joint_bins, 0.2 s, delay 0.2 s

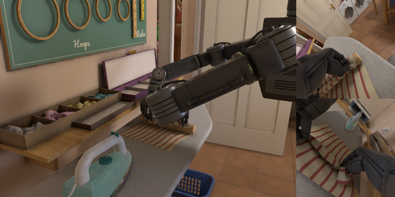R joints 73 20 -96 58 118 -52 -68, 574 -39 926, 0 0 -100, 0 100 0, 0, tips 13 49 99, 19 44 106, 3 39 103, -10 38 103, -23 40 92. L joints 59 26 -85 99 75 -50 -23, 419 -44 927, 0 0 -100, 0 100 0, 0, tips 14 -39 102, 20 -49 106, 3 -45 105, -11 -41 102, -23 -42 92. Torso joints 828. Base. Camera 37 911 1366, 48 -82 -30, -87 -50 0

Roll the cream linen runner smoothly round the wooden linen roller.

127 127 129 126 128 127 126 0 128 128 128 128 128 128 128 128 128 128 128 128 128 128 128 128 128 128 128 128 128 128 1 128 128 128 128 128 128 128 128 128 128 128 128 128 128 128 128 128 128 128
